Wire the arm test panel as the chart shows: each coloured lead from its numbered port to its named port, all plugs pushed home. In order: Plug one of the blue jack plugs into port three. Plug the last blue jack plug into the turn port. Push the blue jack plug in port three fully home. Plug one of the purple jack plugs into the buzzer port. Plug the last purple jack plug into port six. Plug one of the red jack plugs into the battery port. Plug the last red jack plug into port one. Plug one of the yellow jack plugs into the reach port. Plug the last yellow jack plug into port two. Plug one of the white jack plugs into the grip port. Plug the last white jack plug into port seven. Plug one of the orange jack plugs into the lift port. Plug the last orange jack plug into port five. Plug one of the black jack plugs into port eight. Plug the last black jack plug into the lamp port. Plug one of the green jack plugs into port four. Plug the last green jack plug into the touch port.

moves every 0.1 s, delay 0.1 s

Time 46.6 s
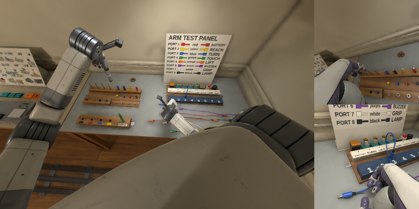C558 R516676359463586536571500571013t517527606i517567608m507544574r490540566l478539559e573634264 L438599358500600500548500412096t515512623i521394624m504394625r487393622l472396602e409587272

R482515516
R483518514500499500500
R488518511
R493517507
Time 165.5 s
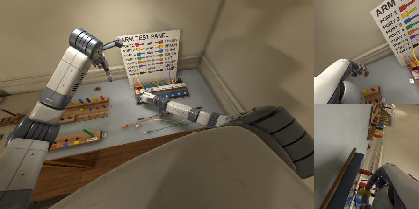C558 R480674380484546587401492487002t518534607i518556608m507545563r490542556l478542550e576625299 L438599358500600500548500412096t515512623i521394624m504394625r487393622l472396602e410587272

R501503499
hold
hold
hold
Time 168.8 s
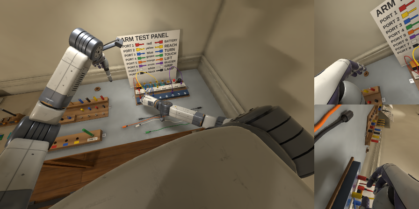C558 R483669368484551584401488489011t516529606i517566608m507543570r490541560l478540555e585623295 L438599358500600500548500412096t515512623i521394624m504394625r487393622l472396602e410587272

R504477481477505513500r500500504l500500503
R504478480474506514500r500500502l500500502e522477518
R504481480473507513500t501500500r500500502
R503483479473509512500m500500501l501500501
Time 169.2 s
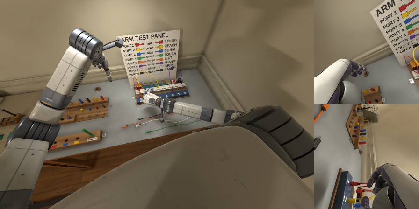C558 R485662360479573565405470504011t517529606i517566608m507544573r490541564l478539558e593614302 L438599358500600500548500412096t515512623i521394624m504394625r487393622l472396602e409587272

R501486477473510512500r500499501l501500501
R499489474473511511500r500499501
R498493473473511510500r500499501
R497497473474513509500
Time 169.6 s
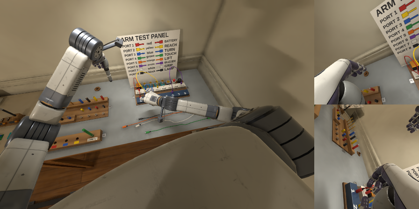C558 R485658349475589537412463531011t518529606i517566608m507543574r490540565l479539559e597612301 L438599358500600500548500412096t515512623i521394624m504394625r487393622l472396602e410587272

R496501474474514508500
R495507474475515507500
R494512476475516507500
R494516478476518507500
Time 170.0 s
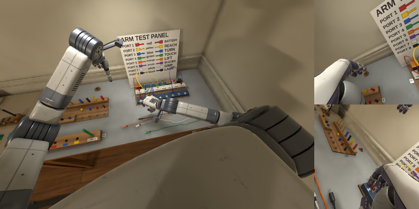C558 R483660337470595510425471560011t518529606i517566608m507543574r490540566l479539559e595618294 L438599358500600500548500412096t515512623i521394624m504394625r487393622l472396602e410587272

R495519479477519507500
R496522481479520507500
R496523483480521507500
R497523486482520507500
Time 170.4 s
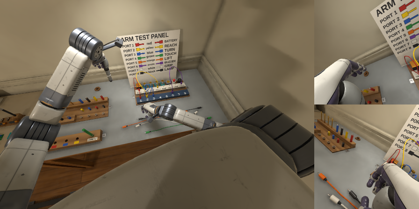C558 R481668329461592490447487584011t518529606i517566608m507543574r490540566l479539559e589626281 L438599358500600500548500412096t515512623i521394624m504394625r487393622l472396602e410587272

R497522488485518506500e485513469
R498518492489514505500e488509476
R498513494493510503500
R499507497496506502500
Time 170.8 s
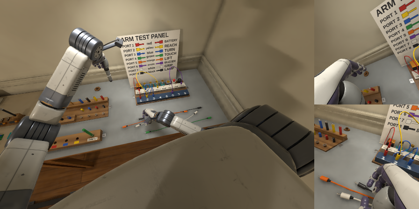C558 R480675325452586484466499594011t518529606i517566608m507543574r490540566l479539559e585630270 L438599358500600500548500412096t515512623i521394624m504394625r487393622l472396602e410587272

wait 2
R500500500
hold
R496501498
R490503496
